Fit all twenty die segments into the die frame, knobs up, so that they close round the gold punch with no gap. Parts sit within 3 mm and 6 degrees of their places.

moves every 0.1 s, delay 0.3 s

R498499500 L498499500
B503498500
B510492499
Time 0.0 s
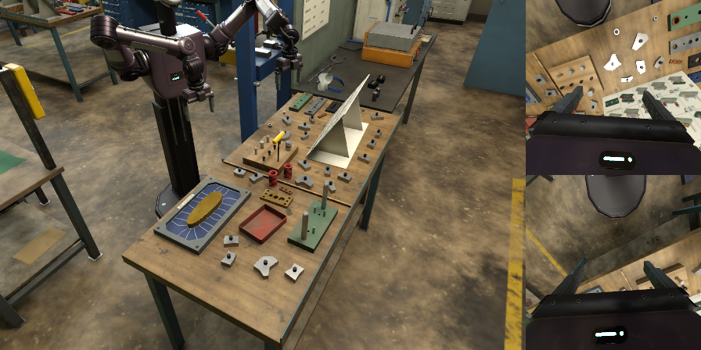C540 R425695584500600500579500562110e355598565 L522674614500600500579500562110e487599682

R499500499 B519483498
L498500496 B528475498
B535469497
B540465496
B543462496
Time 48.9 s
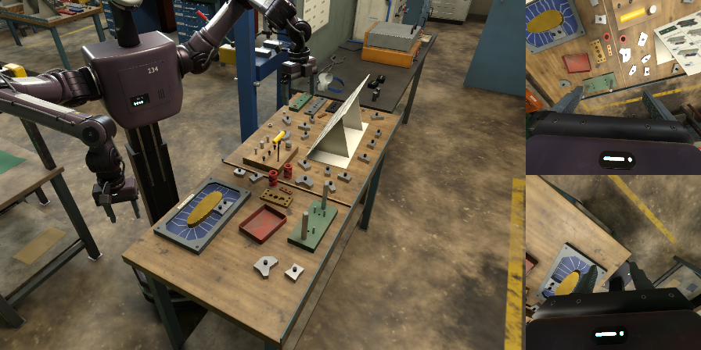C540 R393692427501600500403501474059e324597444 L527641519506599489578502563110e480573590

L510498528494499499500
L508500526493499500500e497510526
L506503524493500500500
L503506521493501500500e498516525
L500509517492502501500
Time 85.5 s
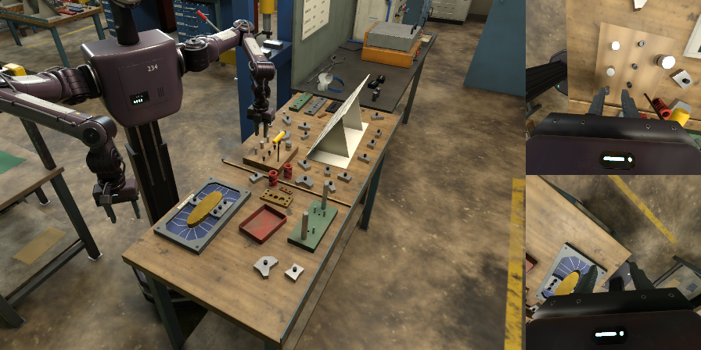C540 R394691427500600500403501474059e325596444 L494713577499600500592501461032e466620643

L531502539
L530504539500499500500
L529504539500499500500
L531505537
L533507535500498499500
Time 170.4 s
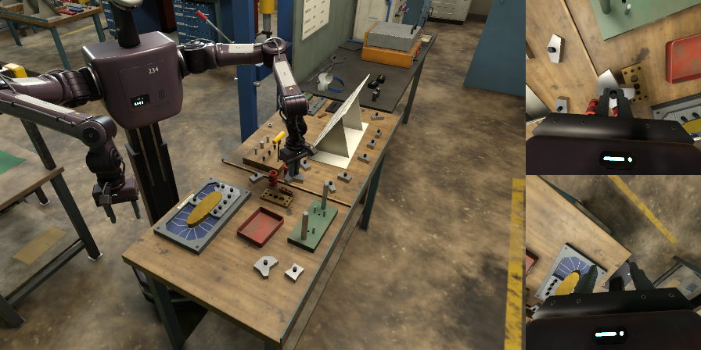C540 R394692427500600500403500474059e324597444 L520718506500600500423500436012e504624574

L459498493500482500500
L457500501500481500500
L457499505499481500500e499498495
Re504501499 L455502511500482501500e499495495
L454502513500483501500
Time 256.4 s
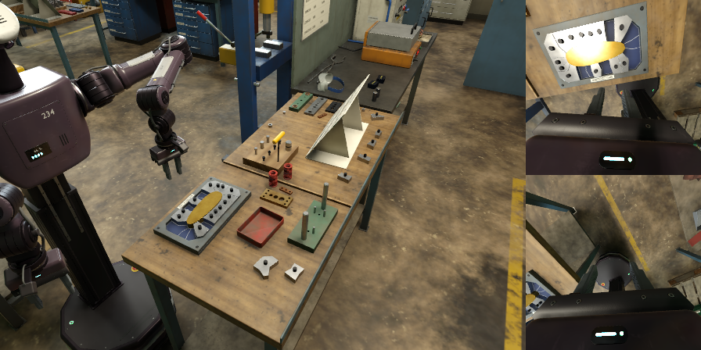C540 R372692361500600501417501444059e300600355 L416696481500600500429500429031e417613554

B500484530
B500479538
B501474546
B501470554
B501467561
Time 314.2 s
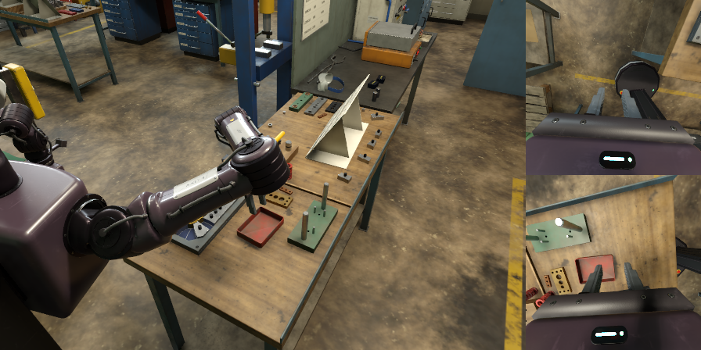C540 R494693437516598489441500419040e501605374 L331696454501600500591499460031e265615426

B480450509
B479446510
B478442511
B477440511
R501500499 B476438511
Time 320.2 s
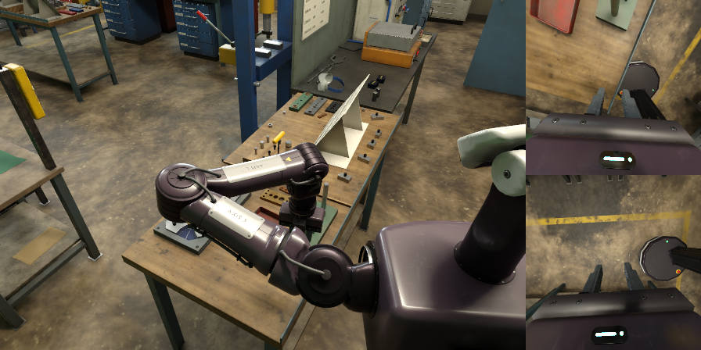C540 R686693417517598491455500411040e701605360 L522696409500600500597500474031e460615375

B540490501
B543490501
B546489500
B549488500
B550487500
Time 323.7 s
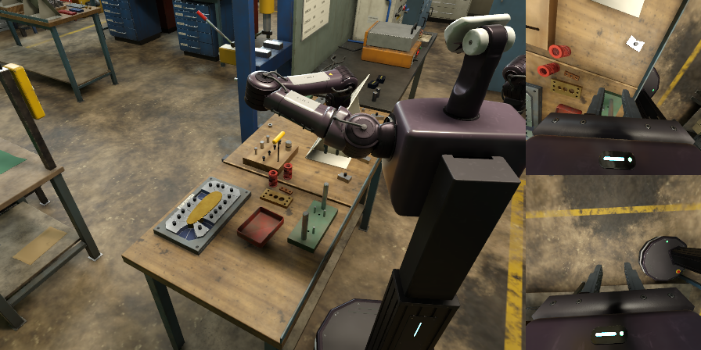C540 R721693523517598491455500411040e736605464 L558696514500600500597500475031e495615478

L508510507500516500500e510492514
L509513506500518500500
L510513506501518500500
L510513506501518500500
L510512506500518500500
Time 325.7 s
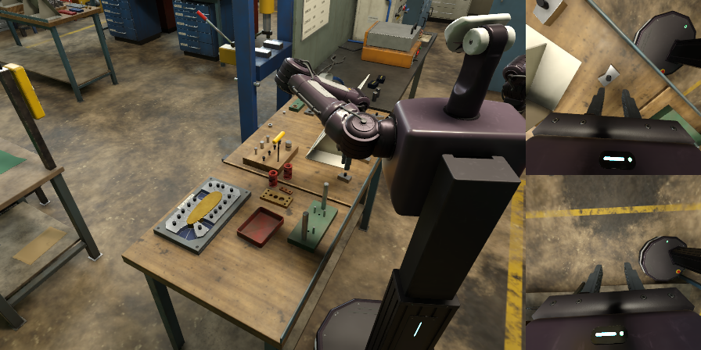C540 R721693523517598491455500411040e736605464 L578727530500600500504500400031e521618507

L500511502501505500500
L499506500e502508502
L499502499
hold
hold
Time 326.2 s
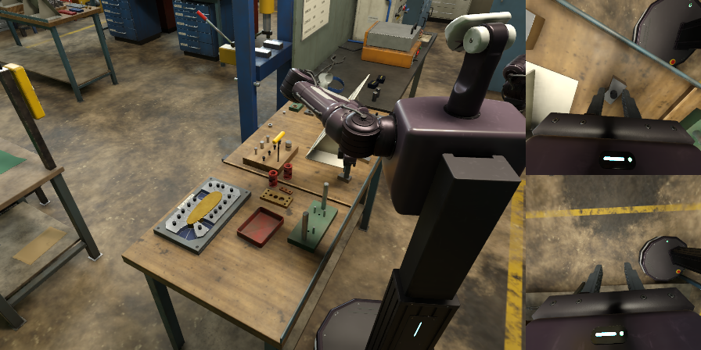C540 R721693523517598492455500411040e736605464 L579738533500600500487500401031e523627509

hold
hold
L498500499
hold
hold
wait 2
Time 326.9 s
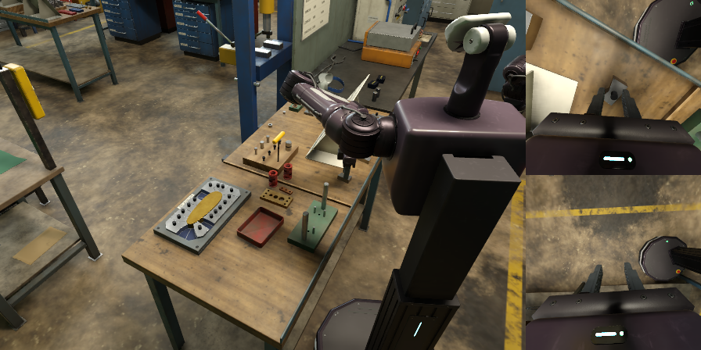C540 R721693523517598491455500411040e736605464 L579738533500600500487500401031e522628509

hold
hold
hold
hold
L499499499500500500469
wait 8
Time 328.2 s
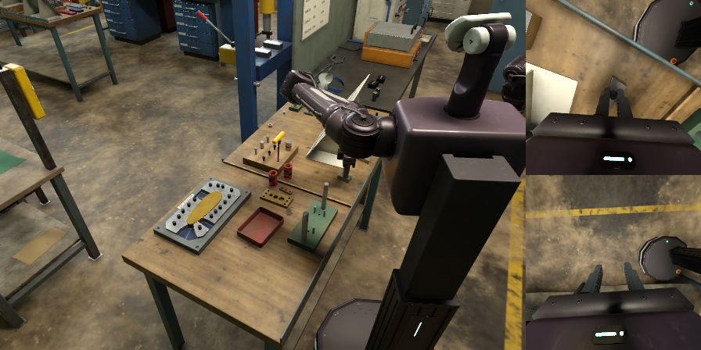C540 R721693523517598491455500411040e736605464 L579738533500600500487500401012e522628509

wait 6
L499489499500498499500
L498477499500495499500
L493467497500490500500
L487464494500486500500
L480475490500484500500
L473488487500482500500
L470496487500482500500
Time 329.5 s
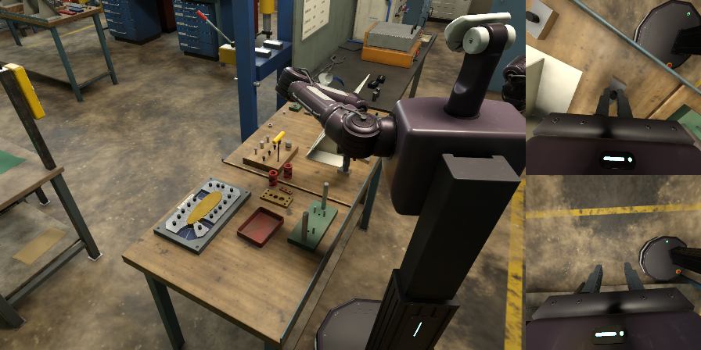C540 R721693523517598491455500411040e736605464 L576726532500600500501500400012e516622504

L470498488500482500500
L470497489500482500500
L469495488500482500500
L470494486500482500500
L472495483500482500500
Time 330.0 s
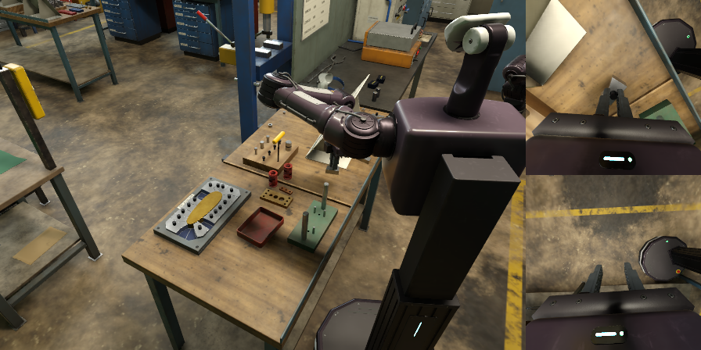C540 R721693523517598491455500411040e736605464 L561722525501600500536500407012e502623491

L472496483499482501500
L473497485499482501500
L473497485500482500500
L472497483500481500500
L472498481500481500500
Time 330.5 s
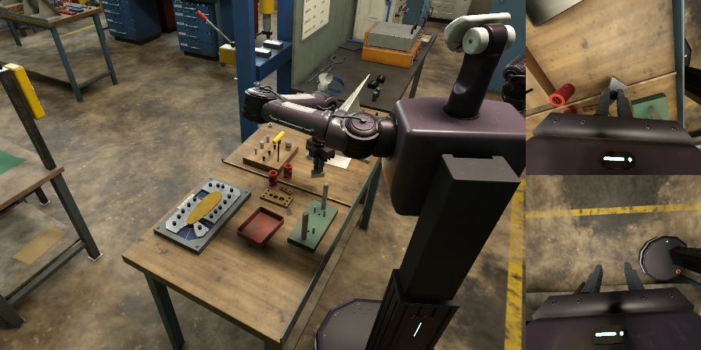C540 R721693523517598491455500411040e736605464 L545720517500600500566500425012e491627474

L471498481500482500500
L473498483500482500500
L474498484500482500500
L472498485500482501500
L471498486500482501500
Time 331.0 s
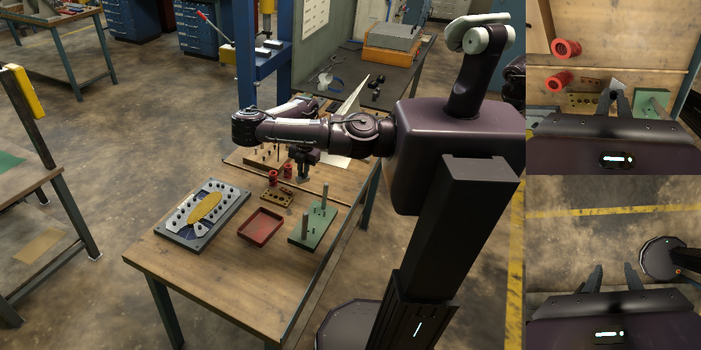C540 R721693523517598491455500411040e736605464 L529720508501600500588499453012e485633452

L471497486500482500500e501499474
L471497487500482500500e501492477
L471498488500482500500e502490481
Re499503501 L472498489500482500500e502490484
L472498492500482500500e502488488
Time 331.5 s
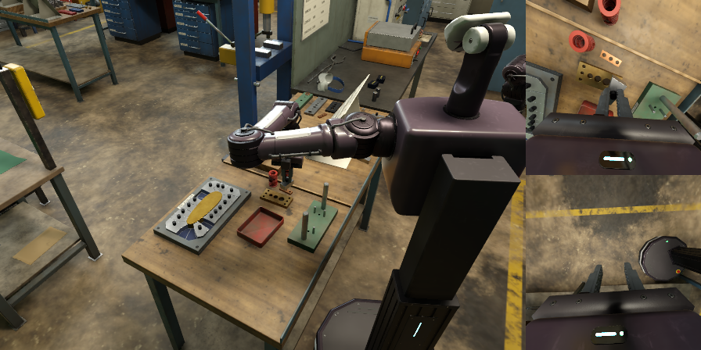C540 R721693523517598491455500411040e736605464 L513719500501600500599499486012e485635434

L471499494500482501500e501488493
Re499501501 L470499499500482501500e501486499
L470501500500482500500e500487503
Re499503500 L471500501500482500500e500490504
L469498503501482500500e500487507
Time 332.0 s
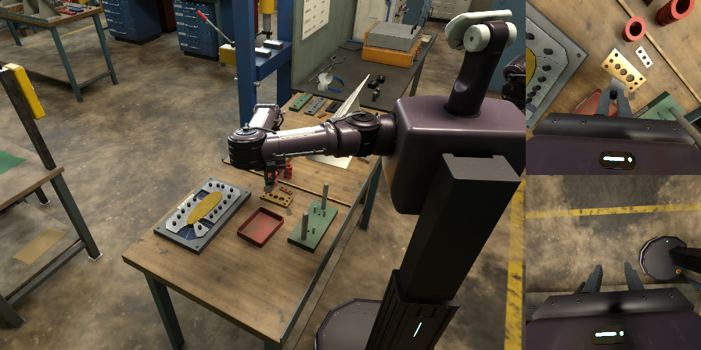C540 R721693523517598492455500411040e736604464 L496719497500600500598500521012e486628428

L469500502500482500500
L469499505500482501500
L469501503499482501500
L469500503500482500500
L469499503500482500500
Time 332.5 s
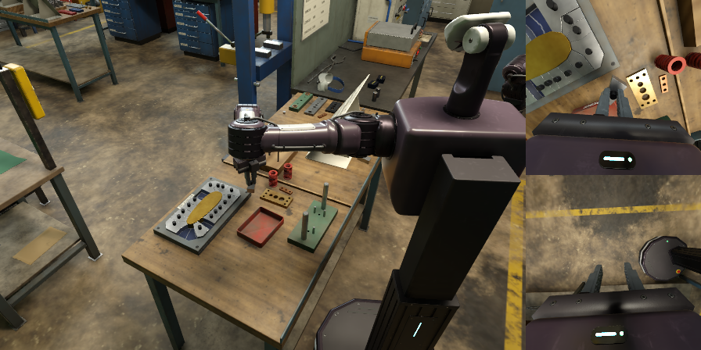C540 R721693523517598491455500411040e736605464 L479720499501600500584499554012e486624430

L469499504500482501500
L469499504500482501500
L469499503500482501500
L469499503500482500500
L470498504500481500500
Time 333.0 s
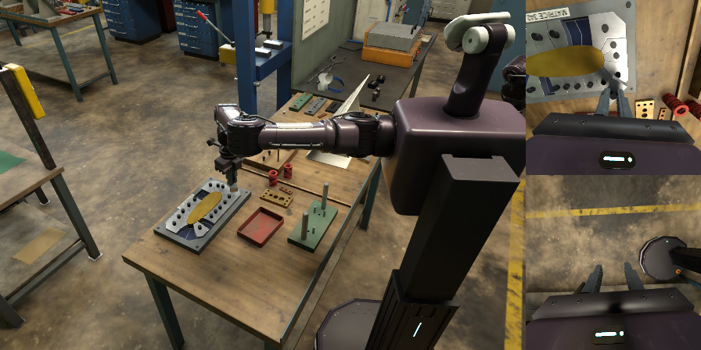C540 R721693523517598491455500411040e736605464 L461721501501600500560500580012e485626437

L470499503500482501500
L469500501500482501500
L470501500500482501500
L473504501500483501500
L480509501500485501500
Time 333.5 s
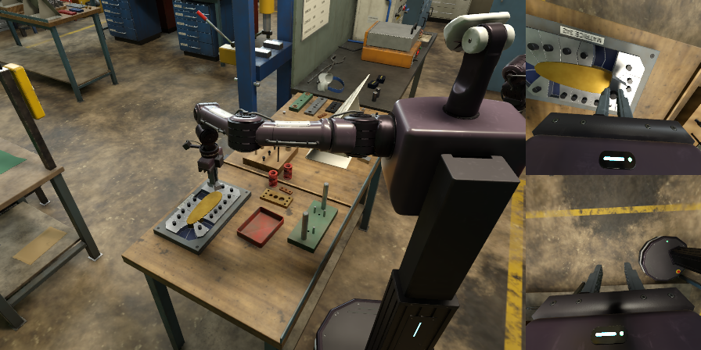C540 R721693523517598491455500411040e736605464 L443721503501600500528500596012e485630447

L489514501500488500500
L496513500500492500500
L501509499500495501500
L502504499
hold
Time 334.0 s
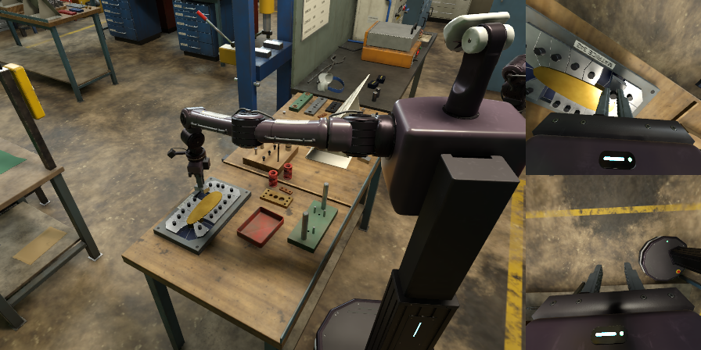C540 R721693523517598491455500411040e736605464 L433728504501600499503500600012e486635458

hold
hold
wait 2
L502498498
L503497498
hold
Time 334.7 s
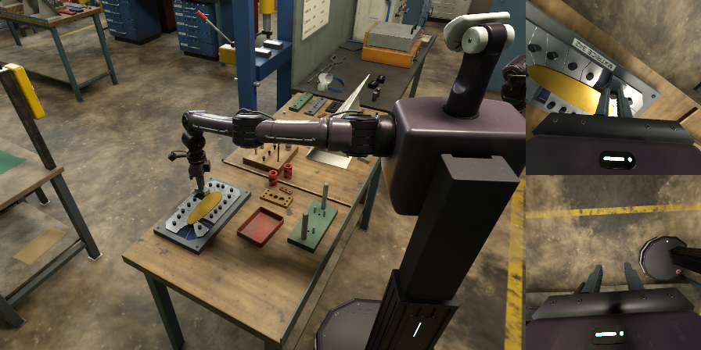C540 R721693523517598491455500411040e736605464 L433729505500600499501501600012e486635458

hold
hold
hold
hold
L502498499
hold
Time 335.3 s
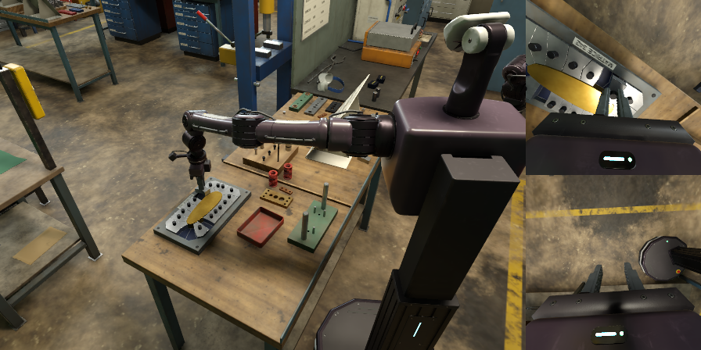C540 R721693523517598491455500411040e736605464 L434729505500600499501501600012e486635458

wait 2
L501499498501500500500
hold
L501500499
L501501499
L502502499
L502502498
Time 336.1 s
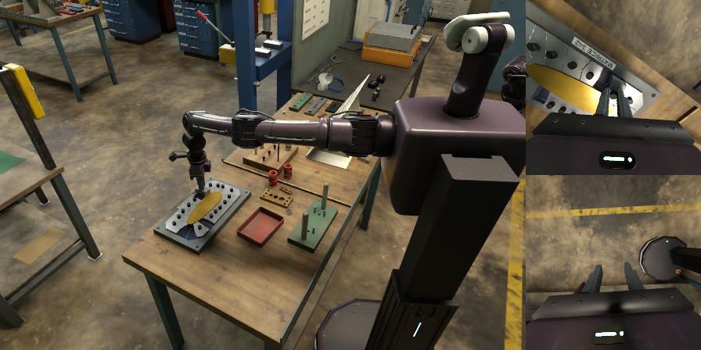C540 R721693523517598491455500411040e736605464 L434729505500600500501500600012e486635457

L502502498
L501501498
L501502499
L502502499
L502502499
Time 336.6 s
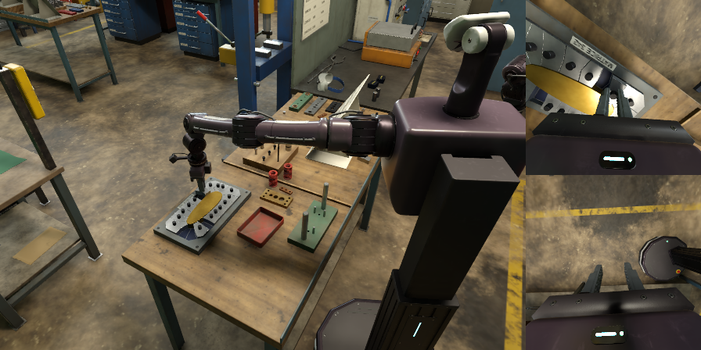C540 R721693523517598491455500411040e736605464 L434731504500600500501500600012e486635458

L501502498
L501502499
L501502499
L502501499
L502500499
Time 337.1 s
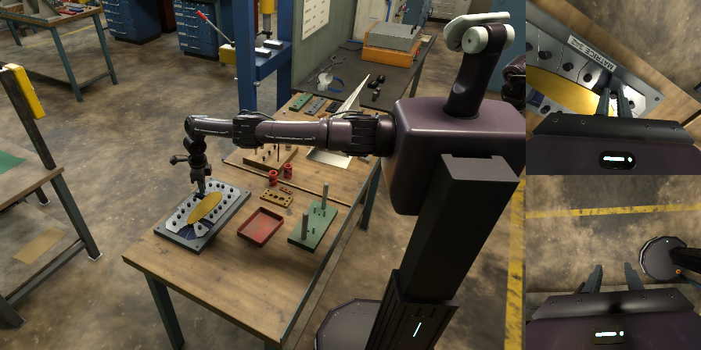C540 R721693523517598491455500411040e736605464 L434734504501600500501500600012e486636459

hold
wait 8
L502499499
L502500499
L502501499
hold
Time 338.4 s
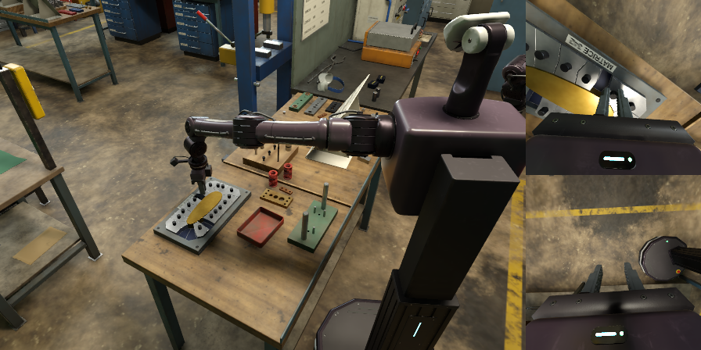C540 R721693523517598491455500411040e736605464 L434735505500600500501500600012e486637459

hold
L502500498500500499500
hold
hold
hold
hold
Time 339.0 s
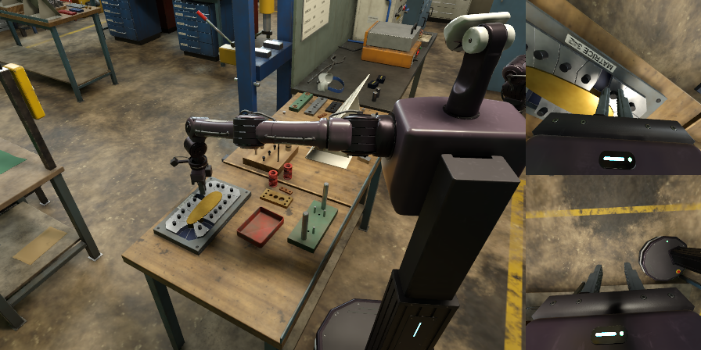C540 R721693523517598491455500411040e736605464 L434735505501600500501500600012e486637459

hold
L501498499500500500500
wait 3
L502499498500500500514
L501499498500500500507
hold
hold
L502499499
hold
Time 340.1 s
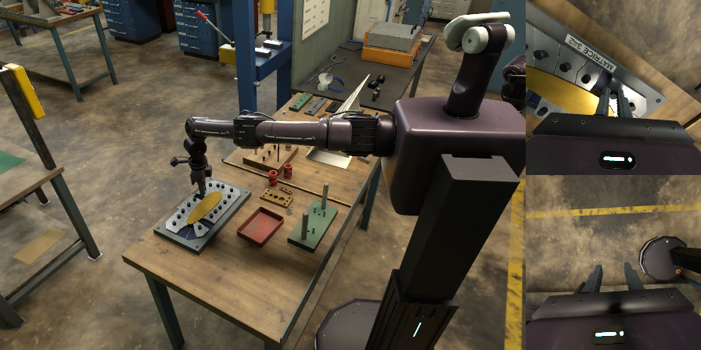C540 R721693523517598491455500411040e736605464 L434735504501600500501500600018e486637460

L501498499
L501492499
L503482500
L510473499500499500500
L520468497500497500500
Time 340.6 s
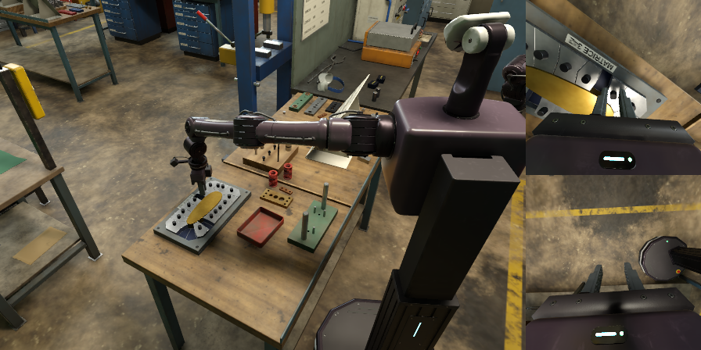C540 R721693523517598491455500411040e736605464 L434735504501600500501500600019e486637459

L534474495500495500500
L546486493500494500500
L552494494500493500500
L553497494500493499500
L553498495500493499500e502496481
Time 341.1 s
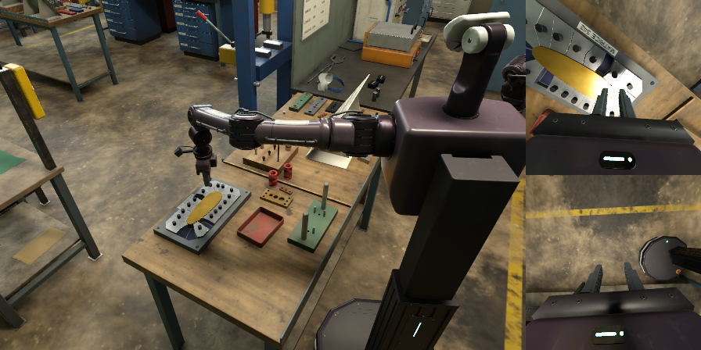C540 R721693523517598491455500411040e736605464 L445722504501600500495500600019e485628444

Re499498502 L553497495500493500504
L553496495500493500500e501499489
L553496495500493499503
L552497495500493499500
L551495495500493499500
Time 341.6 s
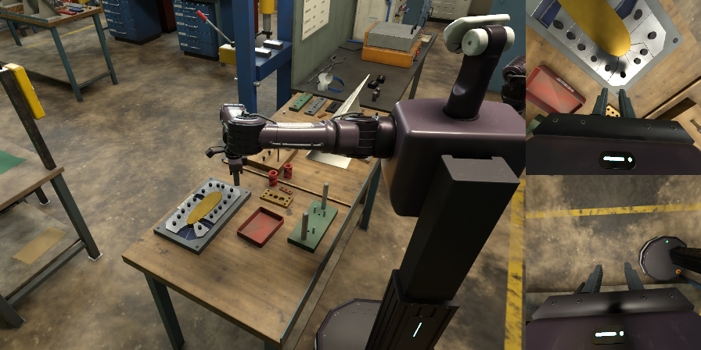C540 R721693523517598491455500411040e736604464 L474720501500600500482500598019e486623433

L550494496500493499500
L548495497500493500503
L549497501500493500500
L552500506500493499505
L553500510499492499500
